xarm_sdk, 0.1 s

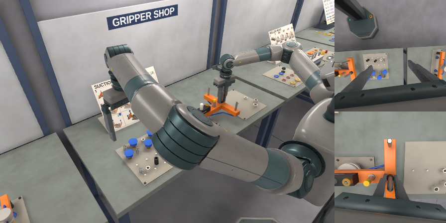R 632 -256 109, 0 0 -100, -24 -97 0, 25. L 544 472 375, 0 0 -100, 0 100 0, 128. Base. Camera 9 785 887, 59 -55 -59, -69 -73 -2
right.set_servo_cartesian([632.3, -256.0, 108.9, 179.9, -0.1, -14.0])
right.set_gripper_position(167)
left.set_servo_cartesian([544.1, 471.7, 375.0, -179.9, 0.0, -179.9])
left.set_gripper_position(850)
base.move(0.0, 0.0, 0.0)

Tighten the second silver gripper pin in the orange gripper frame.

right.set_servo_cartesian([631.5, -256.5, 108.5, 179.9, -0.1, -48.0])
right.set_gripper_position(0)
left.set_servo_cartesian([543.9, 471.4, 375.7, -180.0, 0.0, -179.9])
base.move(-0.1, 0.1, 0.0)
